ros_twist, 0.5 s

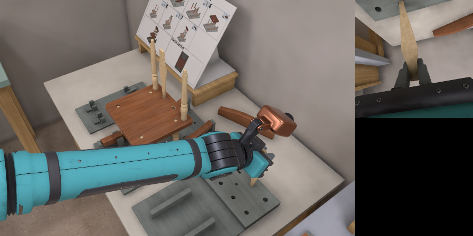R 866 -617 864, 70 -41 -58, 51 86 0, 17. Base. Camera 337 -621 1514, 61 30 -73, 44 -90 0

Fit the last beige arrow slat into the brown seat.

twist: {linear: {x: -0.018, y: 0.033, z: 0.136}, angular: {x: 0.00, y: 0.00, z: 0.00}}
gripper: {position: 0.000}
cmd_vel: {linear: {x: 0.000, y: 0.000}, angular: {z: 0.000}}
